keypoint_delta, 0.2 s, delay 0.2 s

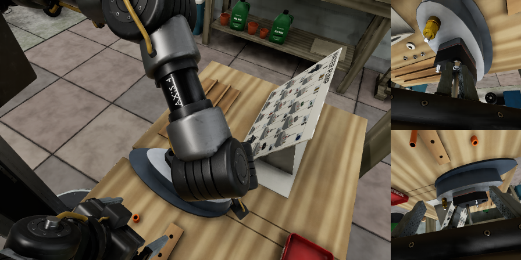R -85 476 157, 35 81 47, -80 0 60, 110. L 43 519 290, -16 88 44, -94 0 -33, 12. Base. Camera 1468, 4 77 63, 100 -5 0

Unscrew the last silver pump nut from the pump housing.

R500500500 L516500509483500480454500484 B500500500
